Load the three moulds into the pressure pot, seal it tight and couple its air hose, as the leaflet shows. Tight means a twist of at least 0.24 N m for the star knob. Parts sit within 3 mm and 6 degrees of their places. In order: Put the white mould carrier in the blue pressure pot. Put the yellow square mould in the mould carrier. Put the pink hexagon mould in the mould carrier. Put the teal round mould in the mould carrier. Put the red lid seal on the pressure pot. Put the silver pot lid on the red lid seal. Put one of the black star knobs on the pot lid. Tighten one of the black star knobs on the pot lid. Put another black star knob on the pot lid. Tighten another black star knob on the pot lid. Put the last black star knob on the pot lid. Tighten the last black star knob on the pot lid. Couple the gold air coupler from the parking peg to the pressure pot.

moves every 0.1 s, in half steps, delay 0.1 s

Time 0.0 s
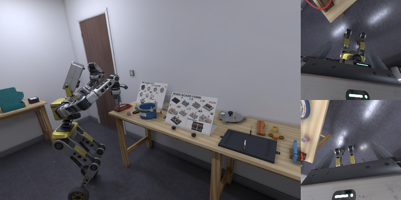C519 R426609551500600500504500400110e377586508 L362588625500600500504500400110e355565690

hold
R500496500 L500496500
R500486500e500488500 L500488500e500488500
R500474500e500474500 L500474500e500472500
R500464500e500462500 L500462500e500462500
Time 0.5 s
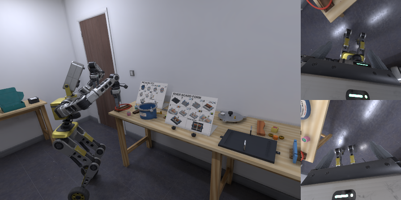C519 R426606551500600500504500400110e377583509 L363585625500600500504500400110e355562690

R500500500e499498498 L500500500e501498502
hold
hold
hold
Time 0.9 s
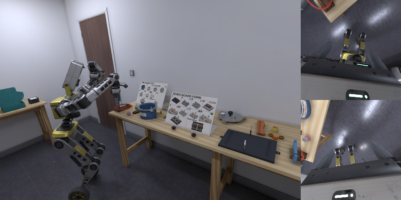C519 R426606551500600500504500400110e377583509 L363585625500600500504500400110e355562690

hold
hold
B504500500
B514500500
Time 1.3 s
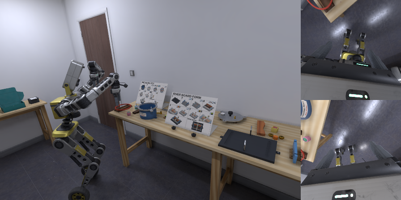C519 R426606551500600500504500400110e377583509 L363585625500600500504500400110e356562690

B528500500
B541500500
B551500501
B558500501
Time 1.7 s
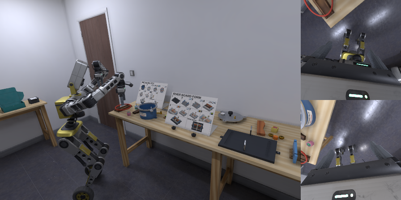C519 R440606551500600500504500400110e388583509 L376585626501600500504500400110e366562690

B561500501
B560500500
B555500500
B548500500
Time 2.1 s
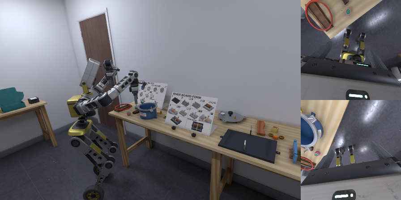C519 R469606553500600500504500400110e420583511 L406585627500600500505500400110e398562692

B538500501
B525500501
B511500500
B502500495
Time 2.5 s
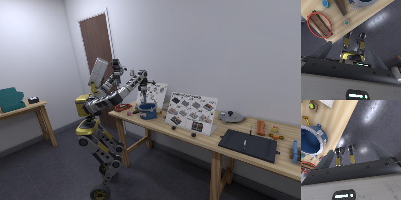C519 R482606554500600500504500400110e432583511 L418585628500600500505500400110e410562692

B499500486
B499500474
R501500497 B500500462
B500500452
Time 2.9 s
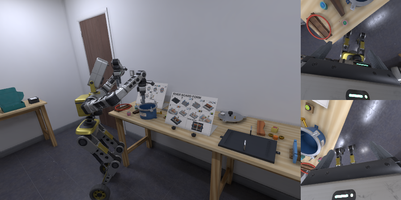C519 R477606545500600500497500400110e425583506 L419585623500600500497500400110e416562688

R499500498 B501500443
L499500498 B501500435
L501500497 B500500429
R499500498 B500500426
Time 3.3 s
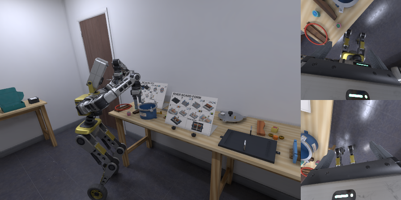C519 R465606522500600500478500402110e406583493 L423585610500600500478500402110e432562674

B500500424
B500500423
B500500425
B500500429
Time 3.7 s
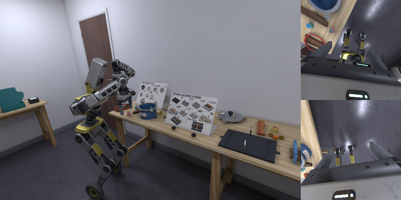C519 R444606498500600500456500410110e380583484 L424585593500600500456500410110e448562654

B500500434
B500500441
B500500449
B500500459
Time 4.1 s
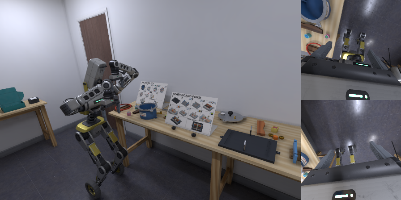C519 R426606484500600500442500419110e363583481 L422585582500600500442500419110e455562640

R501500502 L501500502 B500500470
B500500482
R503500501
R503500501 L501500502
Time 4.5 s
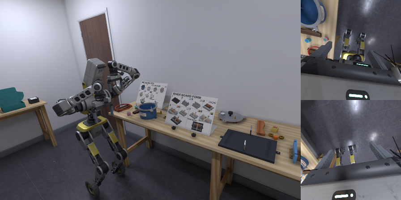C519 R417606479500600500435500424110e352583481 L420585577500600500436500423110e459562630

hold
hold
R500500500
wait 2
L501500502
L511506508500494500500e499498519
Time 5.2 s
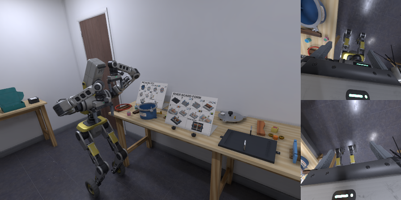C519 R417606479500600500435500424110e353583481 L421585577500600500436500423110e459562630

L524512514500488500500e497498540
L539520524500478500500e497500559
L549526530500472500500
L555526533500470500500e510524559
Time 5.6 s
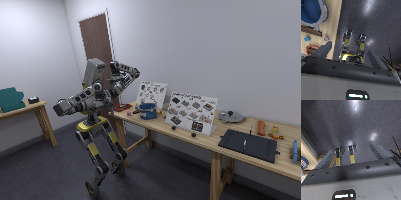C519 R417606479500600500435500424110e353583481 L427589581500600500446500416110e459563641

L560526533500470500500
L560524533500468500500e502522556
L558524534500468500500
L555524533500470500500e500526548
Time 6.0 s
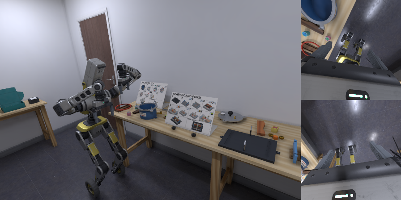C519 R417606479500600500435500424110e353583481 L440594588500600500467499406110e460569653

L554526531502470499500
L554526531502470499500
L554528531500470500500
L551534533499470498500
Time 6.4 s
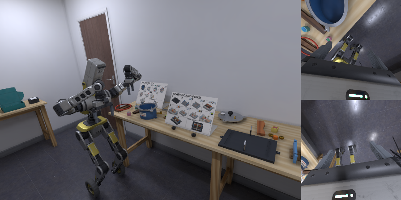C519 R417606479500600500435500424110e353583481 L450599595500600500487500401110e460574660

L546538534501468497500
L542540534502468499500
L539544533500470500500
L537546534500470500500
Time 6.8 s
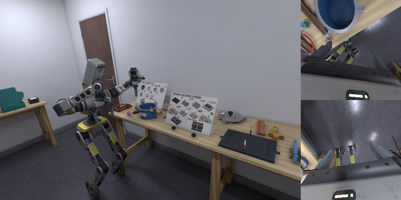C519 R417606479500600500435500424110e353583481 L462609603500600500513500401110e460585669

L536548532500470500500
L530544529500474500500
L525538525500478500500
L520530519500482500500
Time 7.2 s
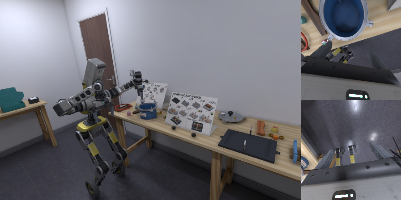C519 R417606479500600500435500424110e353583481 L469619610500600500534500406110e458593676

L514522513502488499500
L508510507501494497500
hold
hold
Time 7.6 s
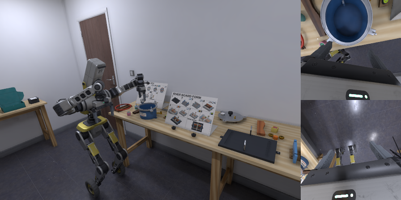C519 R417606479500600500435500424110e353583481 L472623612500600500541500409110e457595677

hold
hold
R500494500e500494500 L500494500e498488501
R500482500e500482500 L500482500e498476501
R500468500e500468500 L500468500e498466501
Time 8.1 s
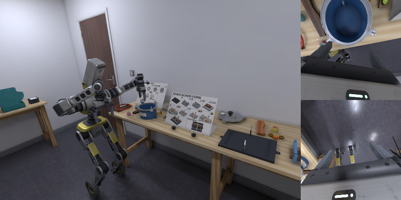C519 R417605479500600500435500424110e353581481 L472621612501600500541500409110e457593678

R500456500e501458502 L500458500e500460500
R500448500e502454503 L500448500e501454497
R500454500e501456502 L500452500e501456497
R500460500e500460500 L500460500e502460499
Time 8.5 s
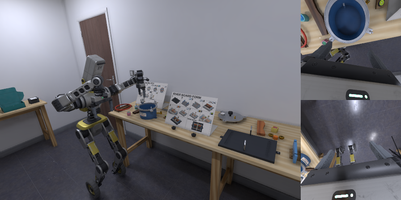C519 R417596479500600500435500424110e353574482 L472613612501600500541500409110e457586677

R500458500e500460500 L500460500e500460500
R500460500e500460500 L500460500e500460500
R500462500e500460500 L500462500e500460500
R500462500e500462500 L500462500e500460500
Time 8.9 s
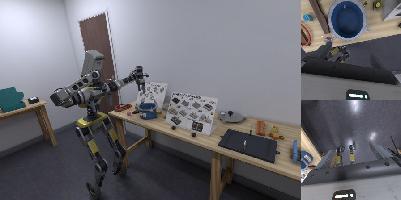C519 R417587479500600500435500424110e353565482 L472604612501600500541500409110e457577677

R500460500e500462500 L500460500e500460500
R500462500e500462500 L500462500e500462500
R500466500e500462500 L500464500e500464500
R500466500e500464500 L500466500e500464500
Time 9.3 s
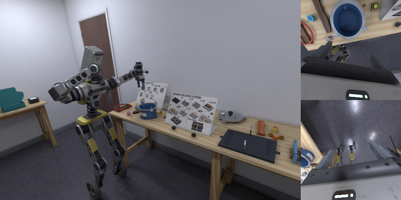C519 R417578479500600500435500424110e353554482 L472594612501600500541500409110e457566677

R500464500e500464500 L500464500e500464500
R500464500e500464500 L500464500e500464500
R500470500e499468498 L500472500e501466502
R500482500e497476495 L500484500e499474503
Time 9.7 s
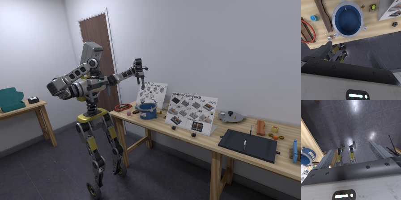C519 R417571479500600500435500424110e353548482 L472587612501600500541500409110e457560677

hold
hold
R500500500
hold
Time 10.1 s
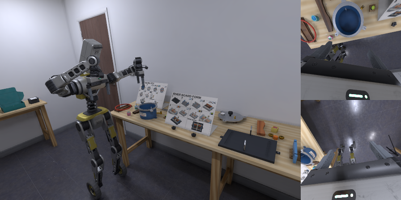C519 R417569479500600500435500424110e352545481 L472585612501600500541500409110e457557678

hold
L506508510500496500500
L515518526501494502500
L526532543501490502500
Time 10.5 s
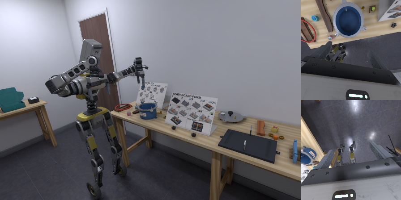C519 R417569479500600500435500424110e352545481 L473586614501600500543500410110e457558678

L537542553500486500500
L540548558500486500500
L538548559500486500500
L536540560502484499500
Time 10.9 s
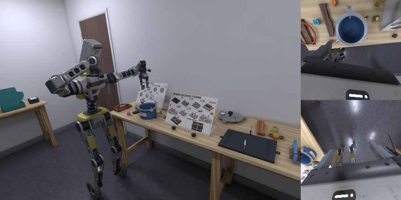C519 R417569479500600500435500424110e352545481 L480596625500600500551500414110e452566685

L535530563503482496500
L533518571506478494500
L532508581511476491500e476530518
L533500583512474489500
